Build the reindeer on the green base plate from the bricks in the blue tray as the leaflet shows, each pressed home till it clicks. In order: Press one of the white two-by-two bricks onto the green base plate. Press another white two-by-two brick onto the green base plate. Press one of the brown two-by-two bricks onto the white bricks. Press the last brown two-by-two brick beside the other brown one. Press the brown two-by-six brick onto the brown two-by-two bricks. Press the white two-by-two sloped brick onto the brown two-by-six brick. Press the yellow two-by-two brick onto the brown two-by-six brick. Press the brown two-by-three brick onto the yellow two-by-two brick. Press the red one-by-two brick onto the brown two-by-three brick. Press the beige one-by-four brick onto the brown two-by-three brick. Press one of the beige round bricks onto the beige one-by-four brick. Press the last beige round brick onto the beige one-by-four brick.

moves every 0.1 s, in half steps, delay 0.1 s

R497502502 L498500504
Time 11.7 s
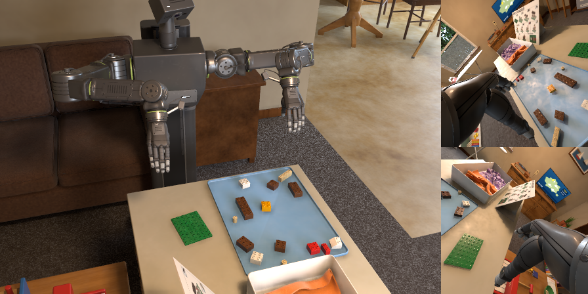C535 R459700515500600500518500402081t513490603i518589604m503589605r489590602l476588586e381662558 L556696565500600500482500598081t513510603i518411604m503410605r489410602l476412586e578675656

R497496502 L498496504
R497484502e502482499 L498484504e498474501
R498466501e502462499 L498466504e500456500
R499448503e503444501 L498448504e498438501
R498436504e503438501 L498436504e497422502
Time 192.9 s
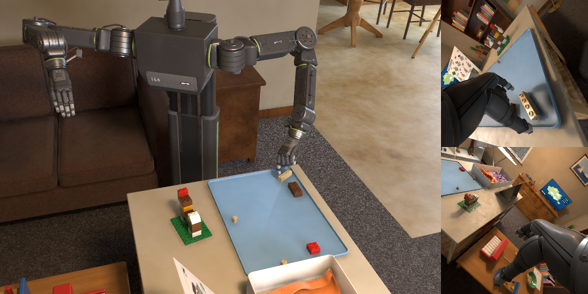C535 R380677553500600500539500408081t513490603i518589604m503590605r489590602l476588586e331649636 L563754578514598486573499569051t513504605i513418606m505463562r492467555l482468550e576661653

hold
hold
hold
L498524501500498500500
L497538499
L497548499500496500500
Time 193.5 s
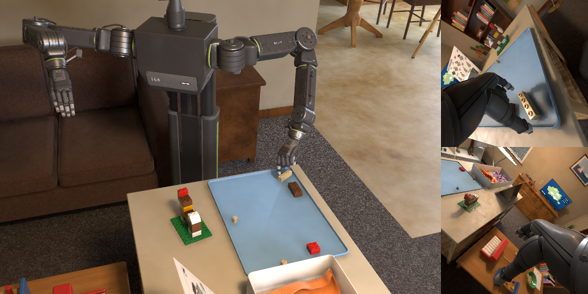C535 R380677553500600500539500408081t513490603i518589604m503590605r489590602l476588586e331649636 L563755578514598486572499569051t513504605i513418606m505463562r492467555l482468550e576661652

L496544498
L497536499
L497528499500498500500
hold
hold
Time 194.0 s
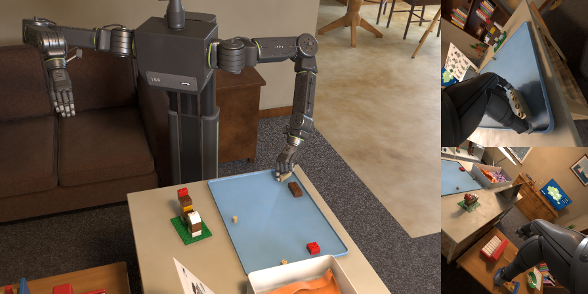C535 R380677553500600500539500408081t513490603i518589604m503590605r489590602l476588586e331649636 L562762578514598486571500570051t513504604i513418606m505463562r492467555l482468550e577666650

L501512502
Lt501498501
hold
L501512502498500501500t502498500
Lt502498500
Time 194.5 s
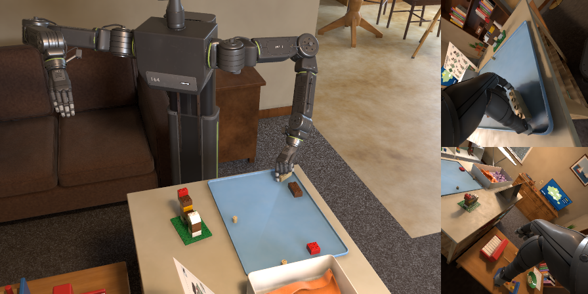C535 R380677553500600499539499408081t513490603i518589604m503590605r489590602l476588586e331649636 L562762578515598487571499571051t511505605i513418606m505463562r492467555l482468550e578665649

hold
Lt503497500
hold
L502512499t502493501i500505500
L503512498498500504500t502492501i500510500
Lt501492501
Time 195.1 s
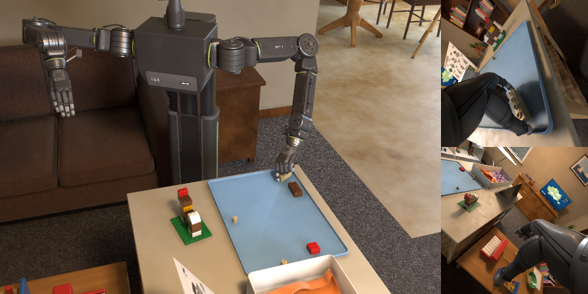C535 R380677553500600499539499408081t513490603i518589604m503590605r489590602l476588586e331649636 L562762578515598487571499571050t511505604i513421606m505463562r492467555l482468550e578665649

Li500503500
L501514497t501492501i500502500
hold
L501514497t501492501
Lt501496501i500499500
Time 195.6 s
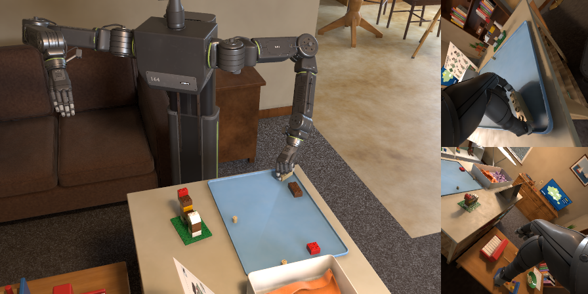C535 R380677553500600499539499408081t513490603i518589604m503590605r489590602l476588586e331649636 L562762578515598487571499571046t512505604i513428606m505463562r492467555l482468550e577666649

Lt501489502i500505500
Lt502480502i501514499m500500498r500500498l501499498
Lt502471500i502522496m500500497
Lt502469499i502521496r500500498l501500497
Li501519496l501501497
Lt502478501
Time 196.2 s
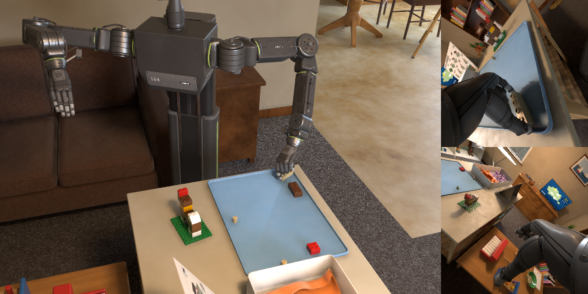C535 R380677553500600499539499408081t513490603i518589604m503590605r489590602l476588586e331649636 L562762578515598487571499571043t511504604i513433605m505463559r492467553l483467547e578666649

Lt502479501i502519497
hold
Li502518497
hold
Lt501483502
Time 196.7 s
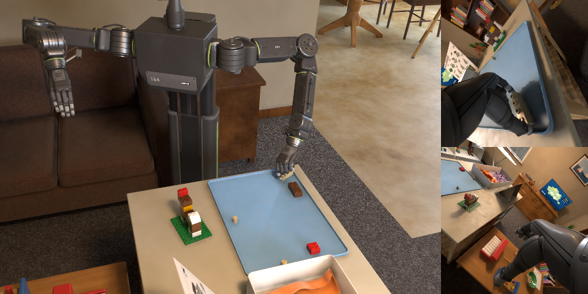C535 R380677553500600499539499408081t513490603i518589604m503590605r489590602l476588586e331649636 L562762578515598487571499571044t512505604i513434605m505463559r492467553l483468546e578666649

hold
Li502517497
hold
Li502516497
Lt501483502
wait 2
Lt502483502
Lt501492501i501508499
Lt499500500i500500501
Lt500501500i500499500
L503512501t500502500i500499500
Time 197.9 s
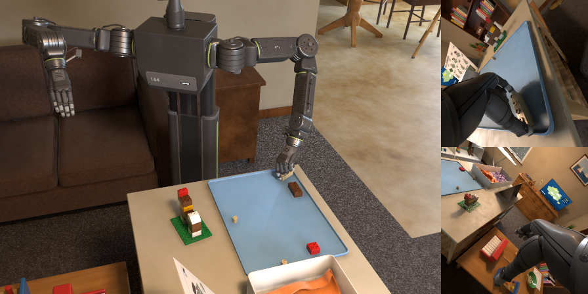C535 R380677553500600499539499408081t513490603i518589604m503590605r489590602l476588586e331649636 L562762578514598486571499571046t511507603i513433606m505463559r492467553l483468546e577666649

Lt501502500i500499499
Lt501503500i500498500
Lt501505499i500489500m500500501r500500501l500500501
Lt502505499i500486500m500500502r500500502
Lt502503499i499489499m500500503l499499503
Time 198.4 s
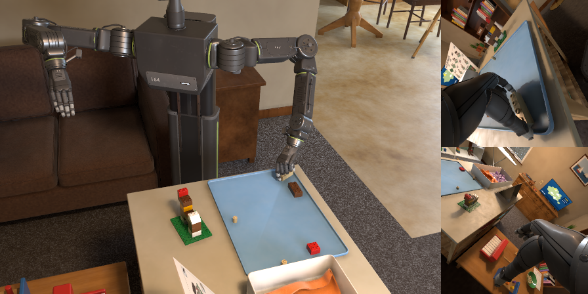C535 R380677553500600500539500408081t513490603i518589604m503590605r489590602l476588586e331649636 L562762577514598486571500571054t511511603i513425606m505464559r492467553l483468546e577667650

Lt502501499l500500503
Lt503500500r500500501
Ll500500501
hold
Lt503499500
L501500502
L501486502t503499500l500500501
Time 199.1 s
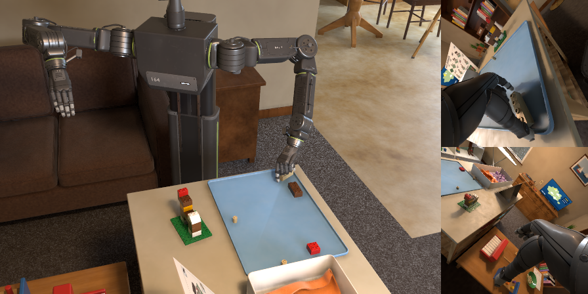C535 R380677553500600500539500408081t513490603i518589604m503590605r489590602l476588586e331649636 L562762577514598486571500571059t512512603i512418605m505464562r492467555l482468549e577667650

L500474500t503498500
L498468501t499499501
L498474501t499499501
L498482501t498498501
Lt499496501
